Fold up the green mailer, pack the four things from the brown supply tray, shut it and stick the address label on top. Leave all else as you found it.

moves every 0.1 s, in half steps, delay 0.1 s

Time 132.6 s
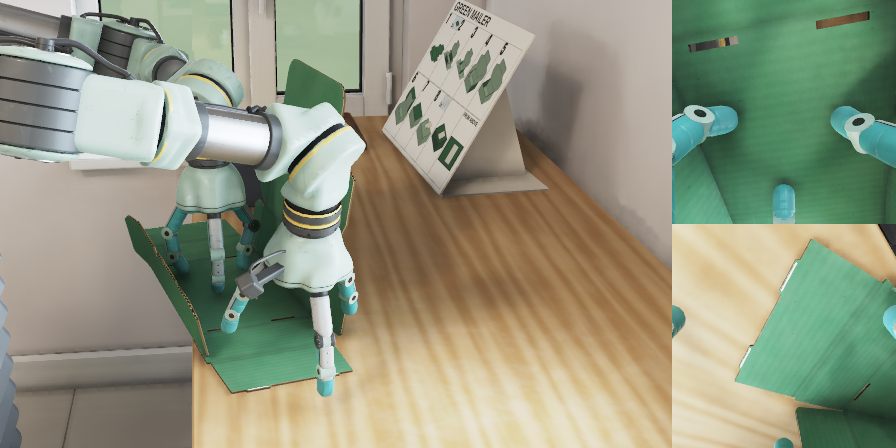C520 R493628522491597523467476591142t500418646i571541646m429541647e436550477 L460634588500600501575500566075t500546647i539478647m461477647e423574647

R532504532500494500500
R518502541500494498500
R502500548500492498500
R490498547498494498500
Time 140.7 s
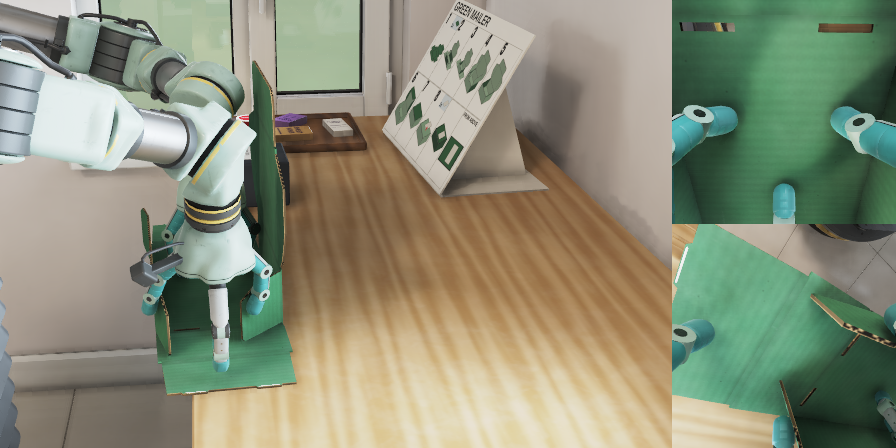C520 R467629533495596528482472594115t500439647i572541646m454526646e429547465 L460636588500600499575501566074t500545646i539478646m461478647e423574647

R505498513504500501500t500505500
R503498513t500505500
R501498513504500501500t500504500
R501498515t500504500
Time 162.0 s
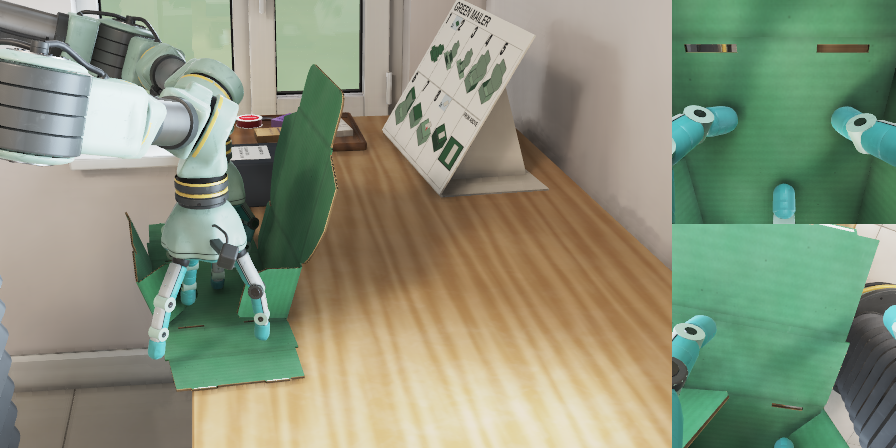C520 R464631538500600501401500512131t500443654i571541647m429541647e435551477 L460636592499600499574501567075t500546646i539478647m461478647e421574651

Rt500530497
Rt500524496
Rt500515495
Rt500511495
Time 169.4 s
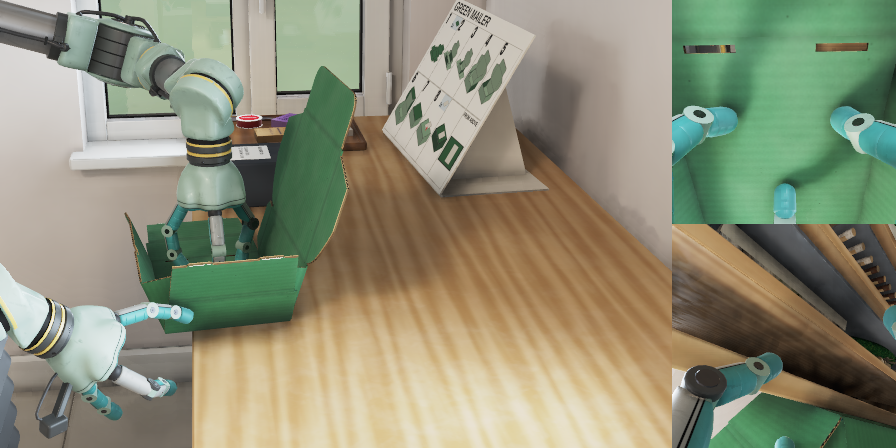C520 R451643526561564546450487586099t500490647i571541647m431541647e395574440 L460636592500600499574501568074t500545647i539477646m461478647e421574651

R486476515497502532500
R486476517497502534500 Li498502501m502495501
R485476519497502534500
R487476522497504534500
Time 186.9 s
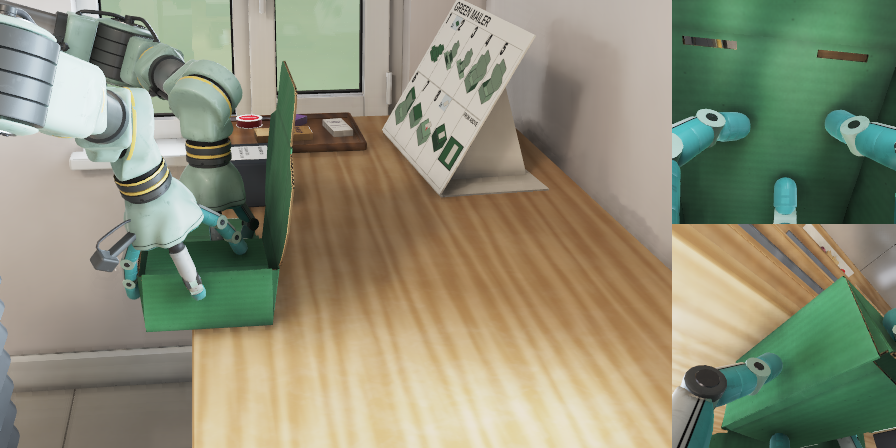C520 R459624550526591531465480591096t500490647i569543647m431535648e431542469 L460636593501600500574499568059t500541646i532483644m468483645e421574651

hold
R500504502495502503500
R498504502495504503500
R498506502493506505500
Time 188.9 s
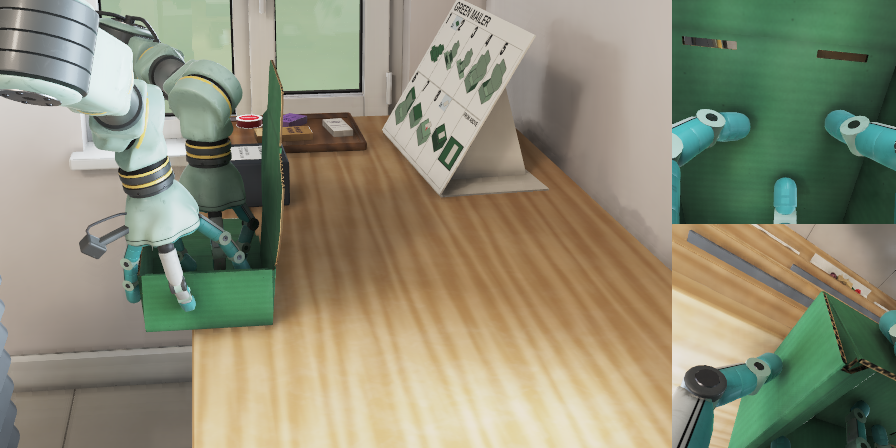C520 R456628550521597512487490599097t500490647i567542648m430537647e437539481 L460636593501600500574499568059t500541646i532483644m468483645e421574651

R490510500492514507500
R490508500492514507500
R490508498492512507500
R490508498494512509500
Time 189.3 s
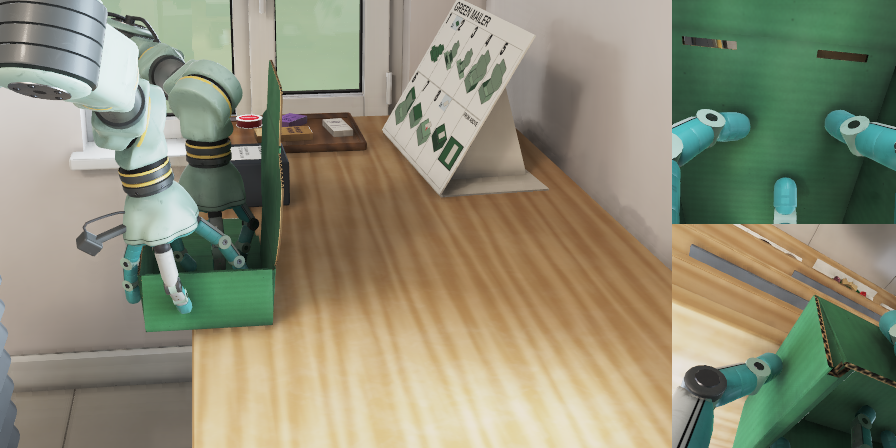C520 R455629551520598508494493600098t500490647i567542648m428538647e439538484 L460636593501600500574499568059t500541646i532483644m468483645e421574651

R490510498494512509500t500501499
R490510498494514509500
R490510498494514507500
R492508498494512507500
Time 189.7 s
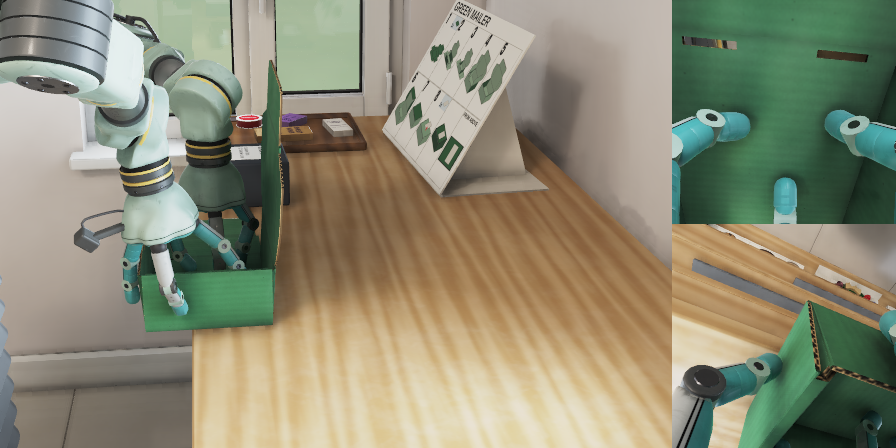C520 R454630551517598504500496600098t500490647i567542648m427539646e440538487 L460636593501600500574499568059t500541646i532483644m468483645e421574651

R493506496t500502500
R495504497497506505500
hold
Rt500502499
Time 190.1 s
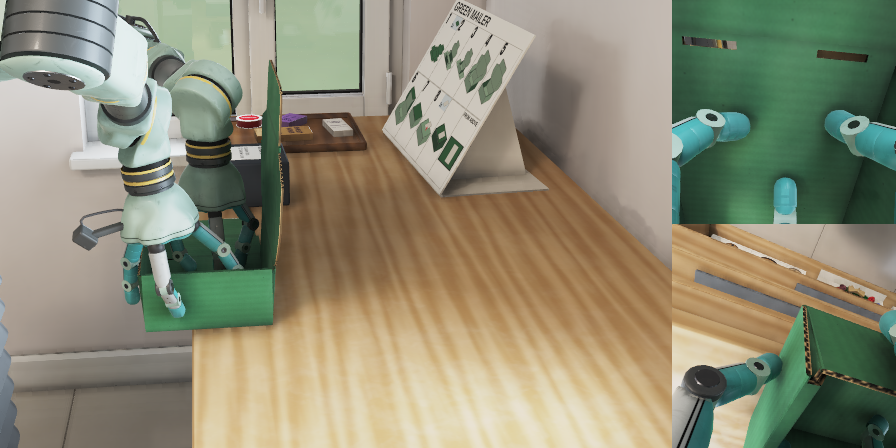C520 R454630551516599502504497600098t500490647i567542648m428539646e440537489 L460636593501600500574499568059t500541646i532483644m468483645e421574651

hold
hold
R495506497497502503500
R495510497495502505500
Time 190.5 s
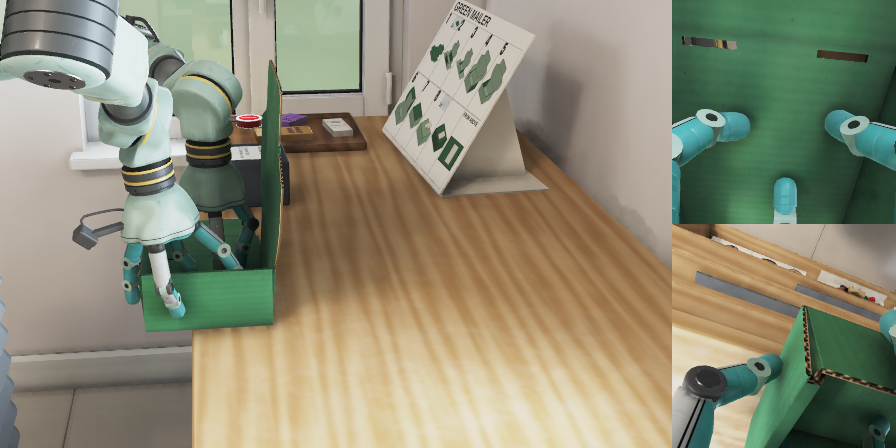C520 R454630551515599502505498600098t500490647i567542648m428539646e440537489 L460636593501600500574499568059t500541646i532483644m468483645e421574651

R495512497494502509500
R495514497492502510500
R497512497494500511500
R497512497494500509500
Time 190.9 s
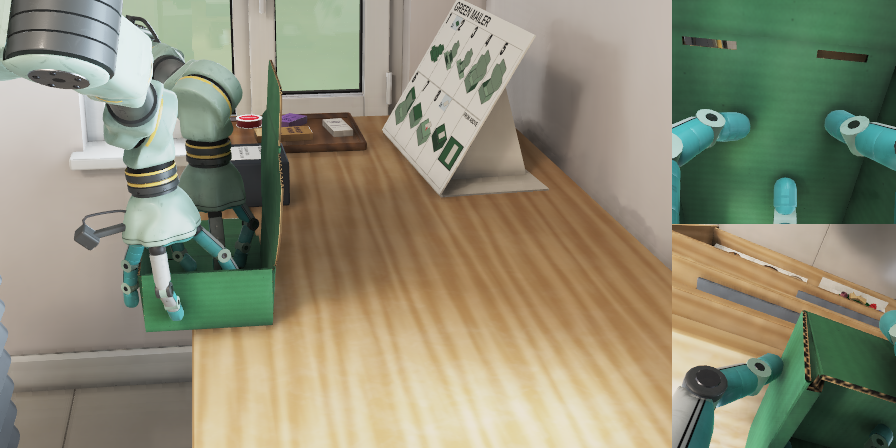C520 R453632551512599499505501600097t500491647i567542648m428539647e441537491 L460636593501600500574499568059t500541646i532483644m468483645e421574651

R497508497494502507500
Rt500499500
hold
Rt500499500
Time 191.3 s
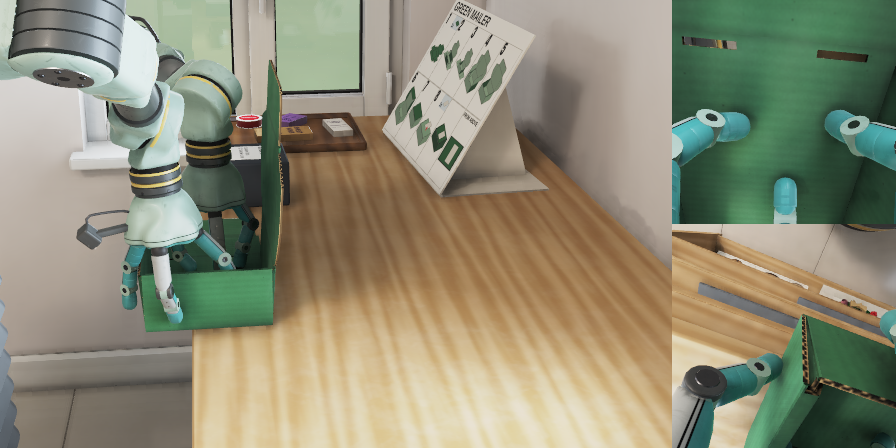C520 R453633551509599497504503600098t500490647i567542647m429539647e441538493 L460636593501600500574499567059t500541646i532483644m468483645e421574651

hold
Rt500501500
Rm506498501
Rm507498501
Rm506498501
R499502496500502502500t500501499m502498500
Rm500498500
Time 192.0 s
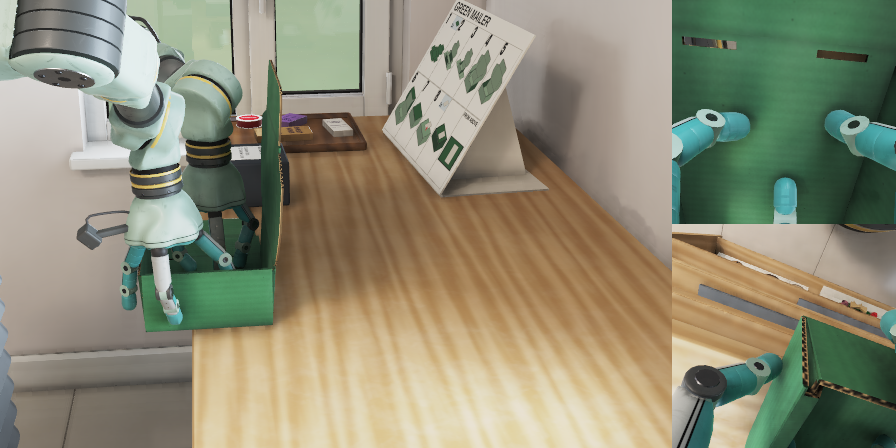C520 R453633551509600496505503600096t500490647i568542647m433541646e441538493 L460636593501600500574499567059t500541646i532483644m468483645e421574651

Rt500501499
R498502498i501500500m500498500
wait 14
R500500498498504502500
R500500498496504501500
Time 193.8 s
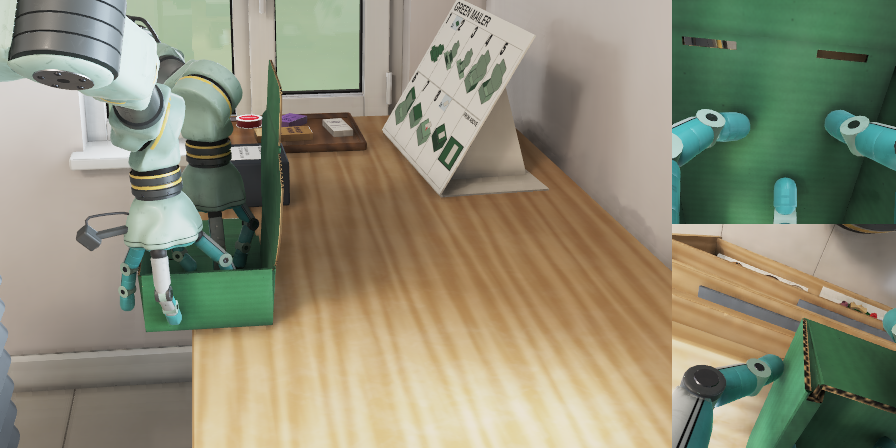C520 R453633550509600496505503600098t500491646i569543647m431542645e441538493 L460636593501600500574499567059t500541646i532483644m468483645e421574651

R500500498494506501500
R500498498494506501500
R500498500494508501500
R498498498493508503500
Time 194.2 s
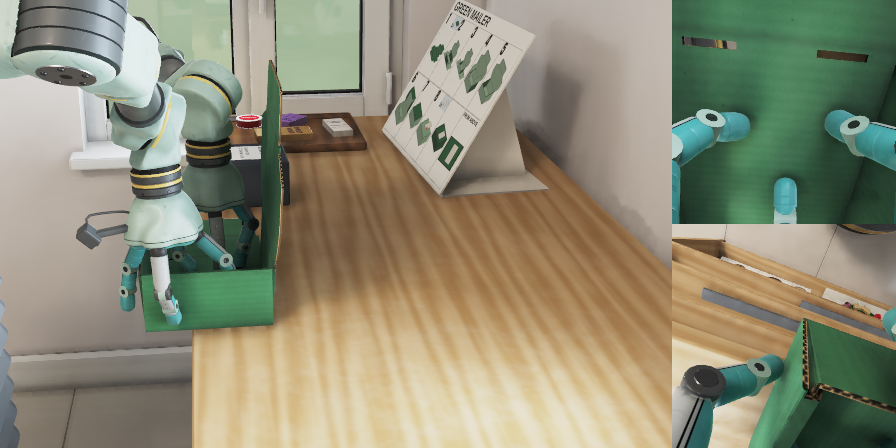C520 R453633550508599494507505600098t500491646i569542647m432543645e442537494 L460636593501600500574499567059t500541646i532483644m468483645e421574651

R498498498493508503500t500499501
R499498496493508503500
R499500496494510501500i500501500
R499500496496510501500
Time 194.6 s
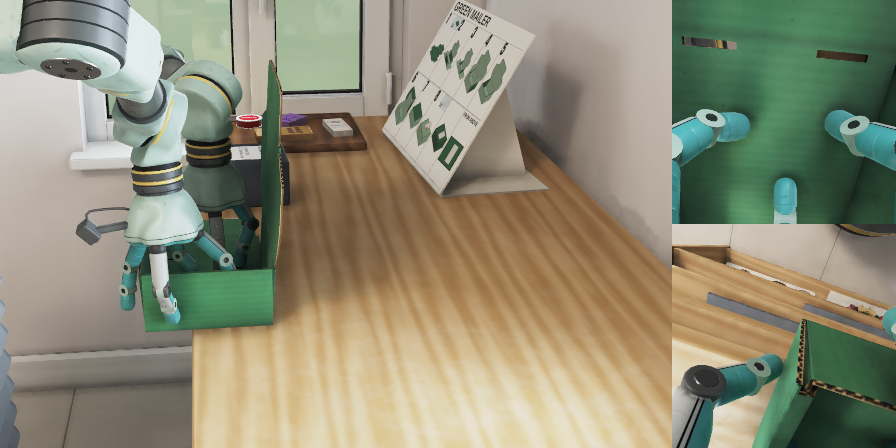C520 R452633550507599491509508599099t500490646i570542647m432545645e442536497 L460636593501600500574499567059t500541646i532483644m468483645e421574651

R501500496496510501500
R501500496495512503500m501492502
R501500496495512503500
R499500496495512503500
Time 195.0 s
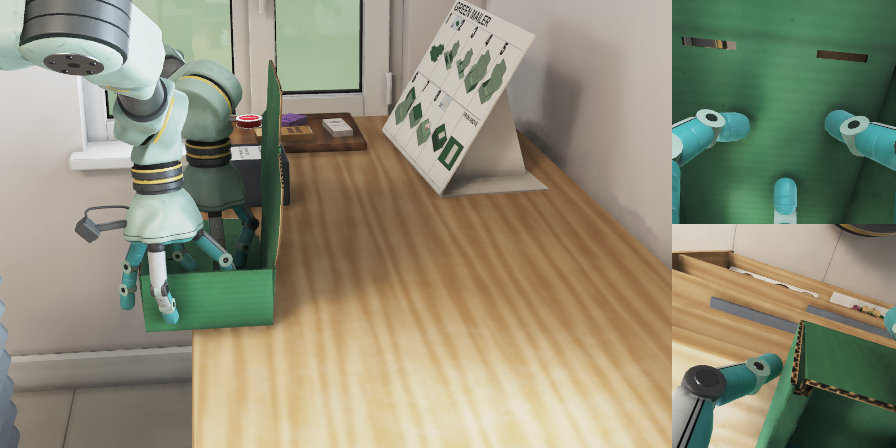C520 R452633550507599489513510599101t500490647i571542647m431547644e442536498 L460636593501600500574499567059t500541646i532483644m468483645e421574651

R499502496495512503500
R499502496495512503500
R499502494496514501500
R499502494496512501500
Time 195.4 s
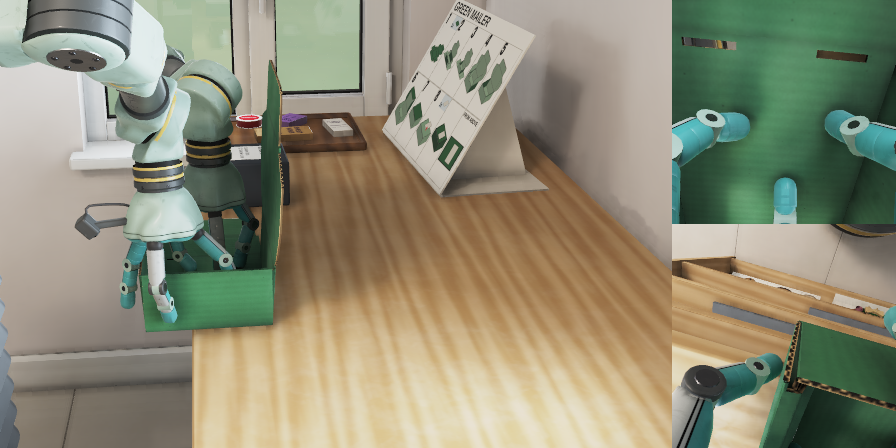C520 R452632551506599487516512598102t500490647i571542647m431549643e442535499 L460636593501600500574499567059t500541646i532483644m468483645e421574651

R500502492495512503500
hold
hold
hold
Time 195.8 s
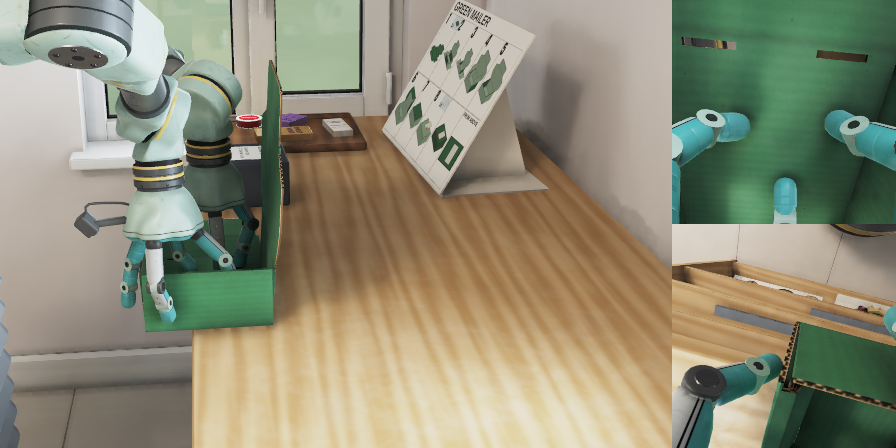C520 R451632550505599486518513597102t500490647i571542647m432551643e443535500 L460636593501600500574499567059t500541646i531483644m468483645e421574651

R500502492
R500500492498508502500
R500496492
R500494492i499501500
R500492492
R500490492498508500500
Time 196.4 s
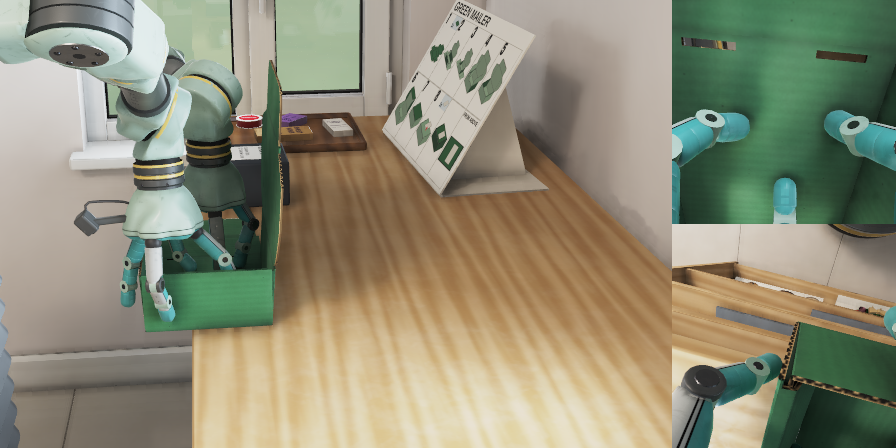C520 R451632550504599486519513597102t500490647i571542647m432551643e443534500 L460636593501600500574499567059t500540646i532482644m468482645e421574651

R500490492
R500490490
R500490492
R500490492
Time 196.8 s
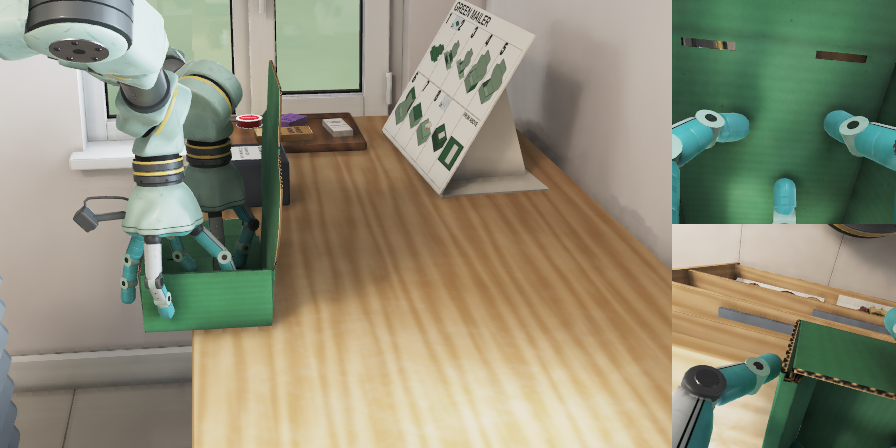C520 R451631550504599485520513597101t500490647i570543647m433550644e442533500 L460636593501600500574499567060t500540646i532482644m468482645e421574651

R500490492
hold
hold
hold
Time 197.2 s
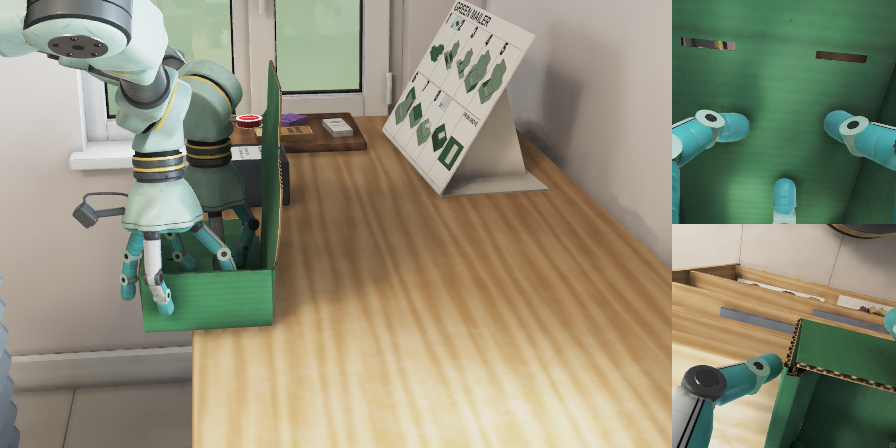C520 R451629550504599485520514597101t500490647i570543647m433550644e442532500 L460636593501600500574499567060t500540646i532482644m468482645e421574651

Rm497485504
Rm499483506
hold
Rm500482505
Rm500482504
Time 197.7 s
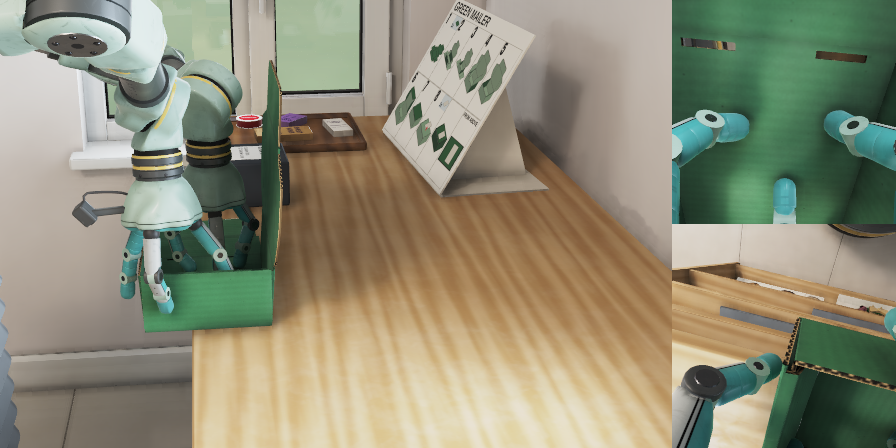C520 R451629550505599486520513597101t500490647i570543647m433549647e442532500 L460636593501600500574499567060t500540646i531482644m467482645e421574651

hold
Rm498483502
Rm494486500
Rm489488497
Rm488489496
Rm490488497
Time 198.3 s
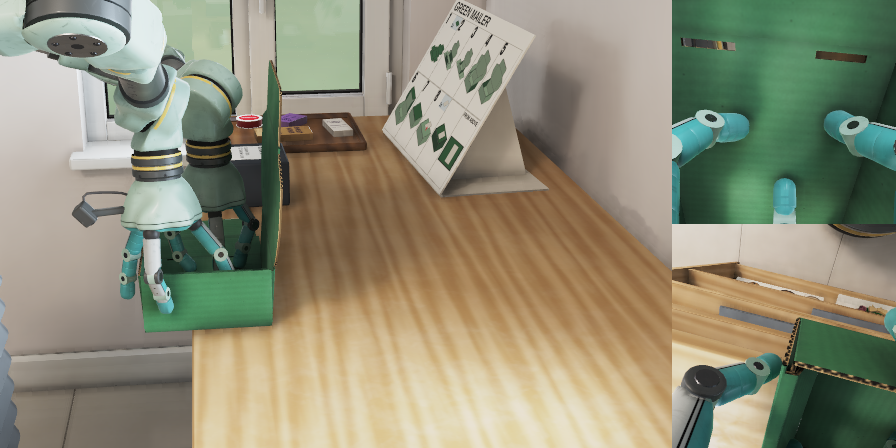C520 R451629550505599486519513597101t500490647i570543647m432548646e442532500 L460636593501600500574499567060t500540646i531482644m467482645e421574651

Rm492487499
Rm494486501
Rm496484503
R504498493498504498500t500502499m499482505
R504500491498500498500
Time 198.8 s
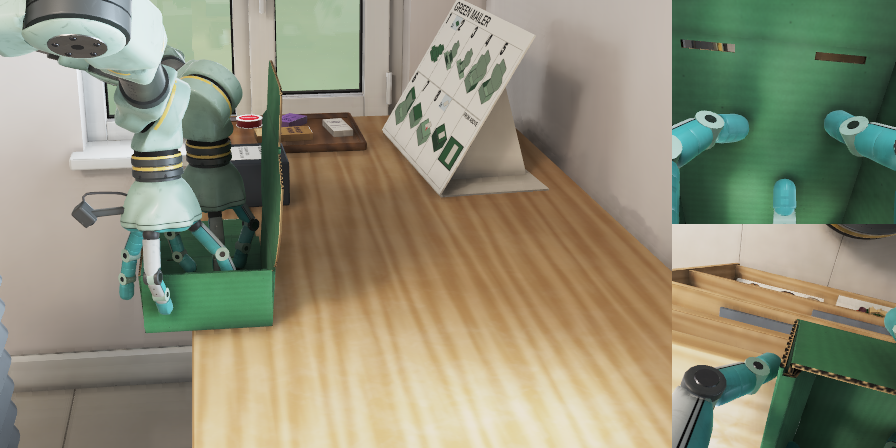C520 R451629550504599486519513597102t500490647i570543647m430548645e442532500 L460636592501600500574499567060t500540646i531482644m467481645e421574651

R503502488498492498500t500503498m500482505
R503502486500484498500t500504497m501481504
R502502482500478500500m501481503
R502502480498474500500m497483501
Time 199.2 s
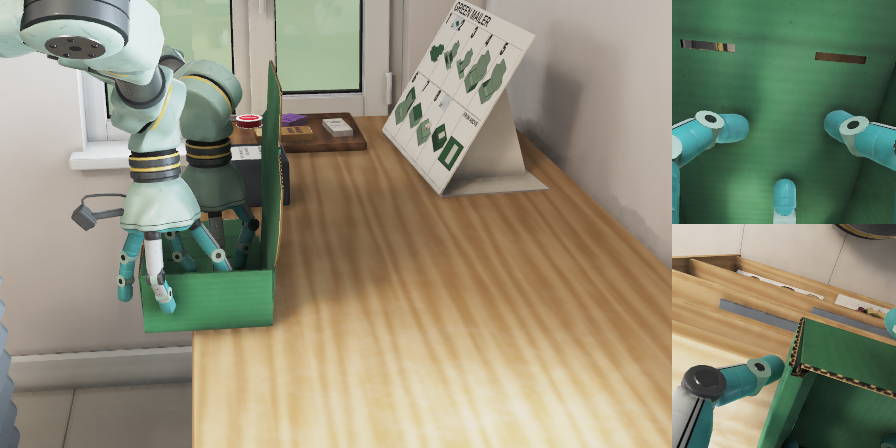C520 R451629549507599487511513599099t500492645i570543647m431544648e442532499 L460636592501600500574499567060t500540646i531482644m467481645e421574651

R504502480496472499500t500500501m492487498
R507502479496472499500t500497502m490488496
R509502479494472501500t500497502m490490495
R511500480494472501500m494491497
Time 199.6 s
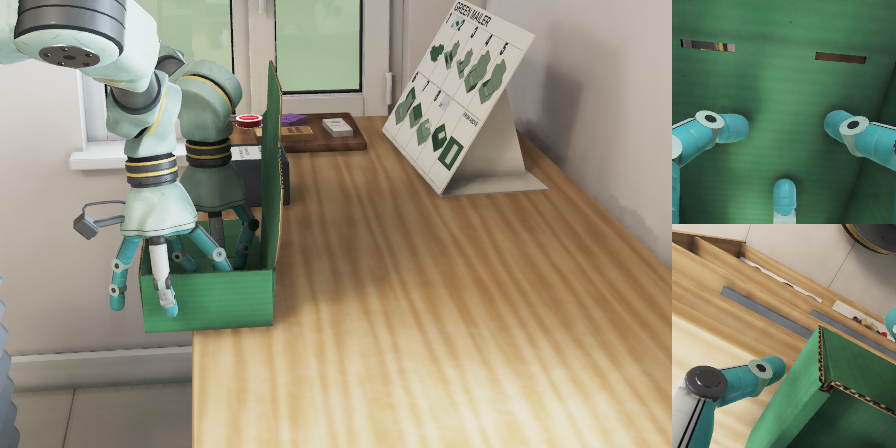C520 R452630547510599487493514599101t500492646i570543647m424540645e442533496 L460636592501600500574499567060t500540646i531482644m467481645e421574651

R510500482494472499500t500499501m501492501
R512500484494472499500m510495505
R510502484494470499500
R510502484494470501500m509495505
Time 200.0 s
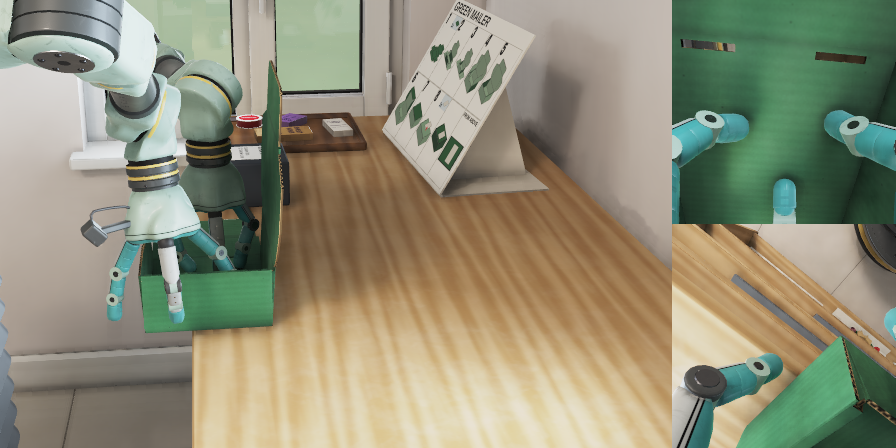C520 R454630544513598486476517596103t500490647i570543647m423539644e441534494 L460636592501600500574499567060t500540646i531482645m467481645e421574651

R508504483494470501500
R509502486492470500500
R509502486492468500500m508494504
R511502488489468502500
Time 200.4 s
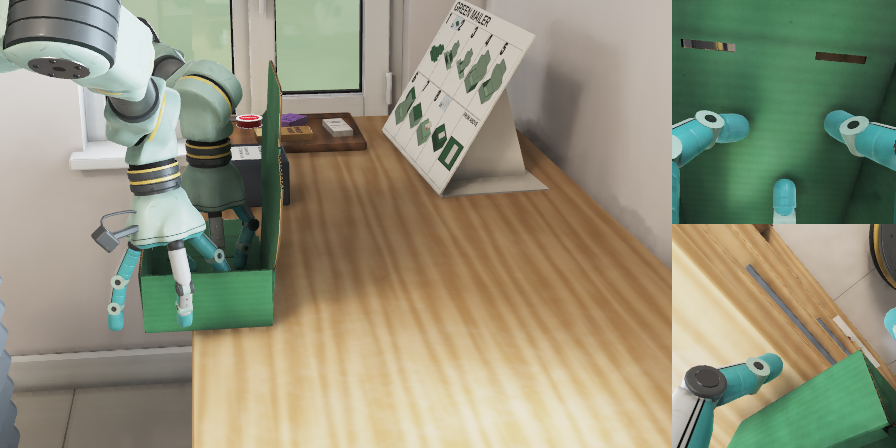C520 R456630542516598485459520589102t500490647i570543647m424539645e441535491 L460636592501600500574499567060t500540646i531482645m467481645e421574651

R510504490489468502500
R512502492489468504500m509495504
R511502494489468504500
R513500495489468504500
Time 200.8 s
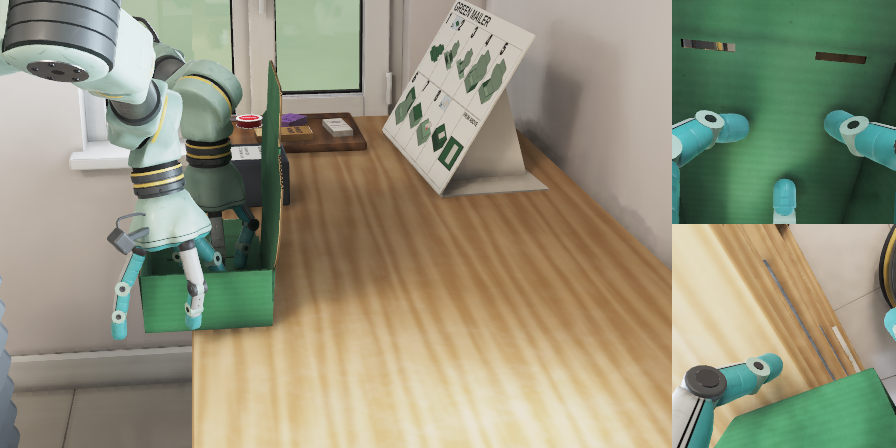C520 R458630541518597484443524579101t500490647i570543647m425537645e441536491 L460636592501600500574499567060t500540646i531482645m467481645e421574651

R513500495489468502500m508495504
R513500495489468502500m508495504
R513500495487468501500m508495504
R515500497487468501500
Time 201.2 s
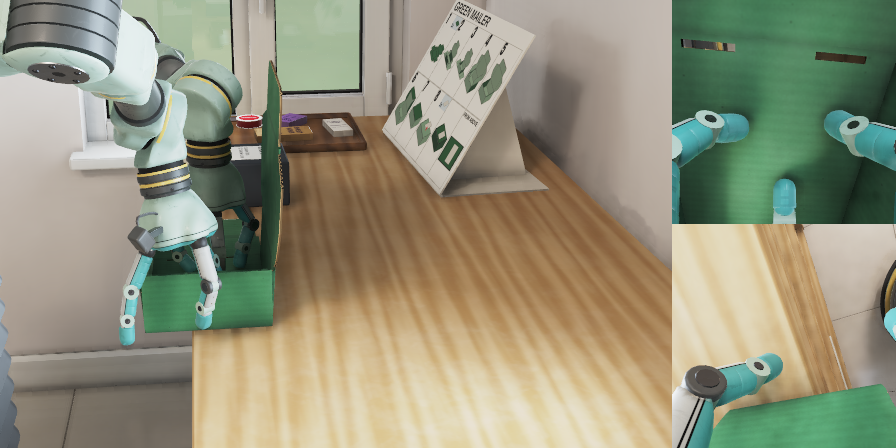C520 R461630540520596482430527566100t500490647i570543647m426536647e441536491 L460636592501600500574499567060t500540646i531482645m467481645e421574651

R515500499487468501500m509495504
R514500501487470503500
R514498501487470503500
R514498503487470503500
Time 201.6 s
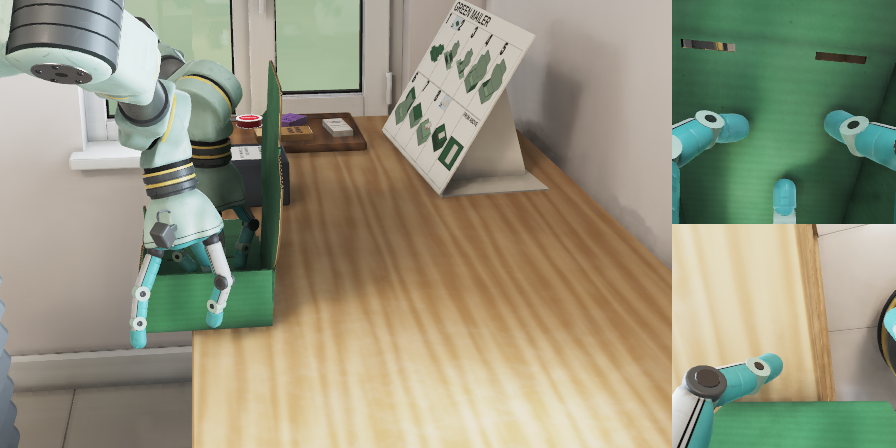C520 R463630540523595481419530551099t500490647i570543647m427534647e441536492 L460636592501600500574499567060t500540646i531482645m467481645e421574651

R514498503487472501500
R511500505489476502500
R508500502492482500500
hold
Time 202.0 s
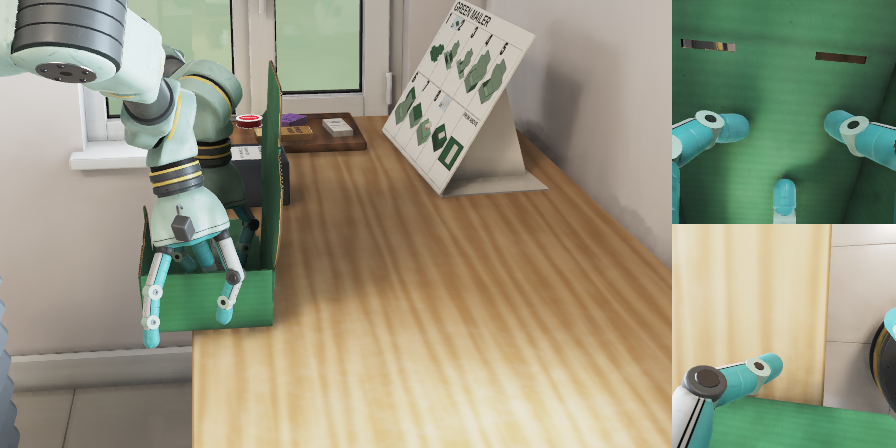C520 R466629541525595479412531536098t500490647i570543647m428533648e441537494 L460636592501600500574499567060t500540646i531482645m467481645e421574651

hold
hold
R498500498496500501500
hold
R499498496494500501500
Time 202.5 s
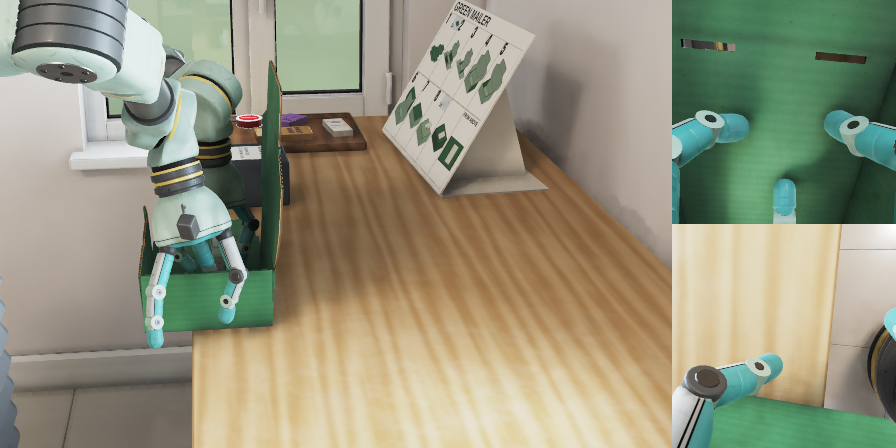C520 R466629541526594479411532533098t500490647i570543647m428533648e441537494 L460636592501600500574499567060t500540646i531482645m467481645e421574651

R502496492494500499500
R500496490492500498500
R500496490492500498500
R500494490492500500500
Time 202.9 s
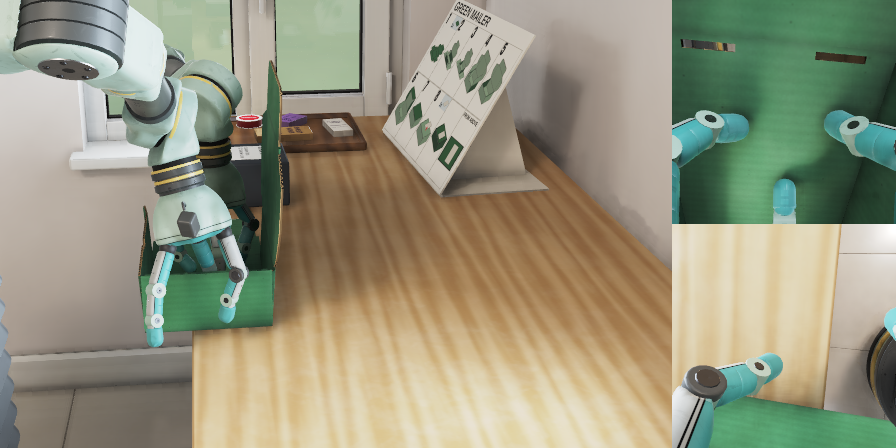C520 R466629540526594477411532533100t500490647i570543647m426534647e442536495 L460636592501600500574499567060t500540646i531482645m467481645e421574651

R500494490492500500500
R501492488492500500500
R501492488492500498500
R501492488492500498500
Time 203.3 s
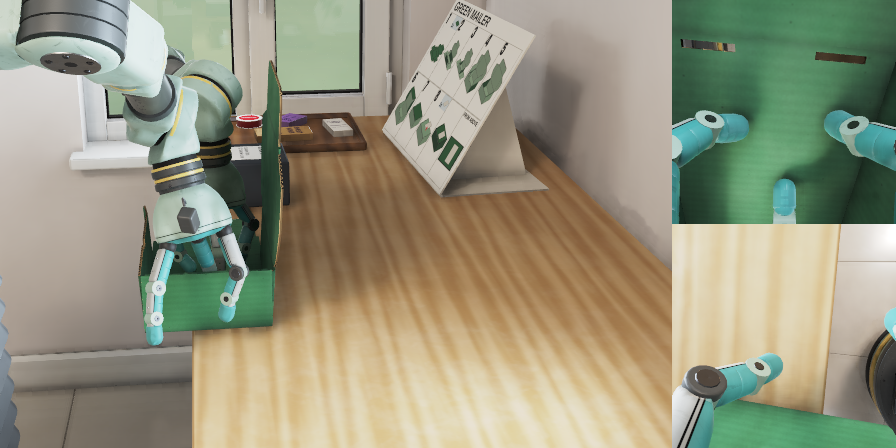C520 R467628539526593474411534532102t500490647i570543647m423536646e442535496 L460636592501600500574499567060t500540646i531482645m467481645e421574651

R500490490490500498500
R498490489490500500500
R498490489490500500500
R498492489492500500500
